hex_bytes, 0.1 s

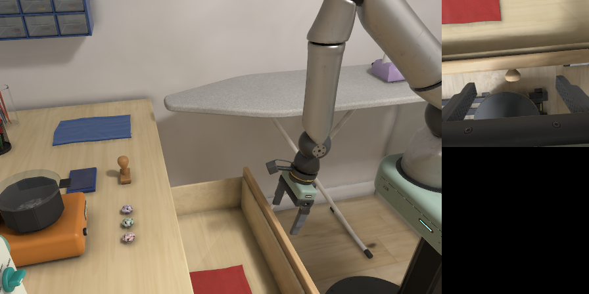R 178 656 723, -22 97 -6, -25 0 97, 110. Base. Camera 1401, 0 52 85, 100 -1 0

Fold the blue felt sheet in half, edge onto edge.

8188067827FF7AA80000E800800800
